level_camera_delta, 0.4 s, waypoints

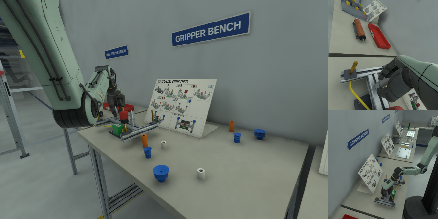R -294 242 894, 0 100 0, 7 0 100, 18, tips 18 36 148, 31 74 149, 7 72 149, -13 52 67. Base. Camera 1193, -2 26 97, 100 7 0

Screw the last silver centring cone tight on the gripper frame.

R499501502500561500485t504515496i499493498m500495498r500499500 B500500500
